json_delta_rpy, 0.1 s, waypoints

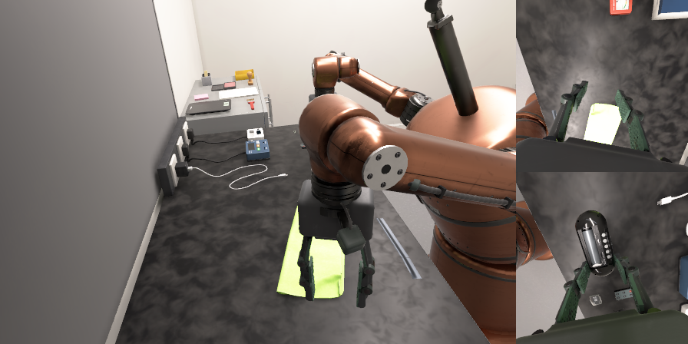R 567 -168 57, 1 -1 -100, 100 -1 1, 55. L 711 549 151, 0 0 -100, 95 -31 0, 65. Camera 813 932 580, 0 -88 -48, -99 6 -10

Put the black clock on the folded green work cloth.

{"right": {"position": {"x": -0.2, "y": -0.7, "z": 3.9}, "rotation": {"roll": 0.4, "pitch": 0.2, "yaw": -0.5}, "grip": 0.33}, "left": {"position": {"x": 0.2, "y": -1.1, "z": -0.6}}}
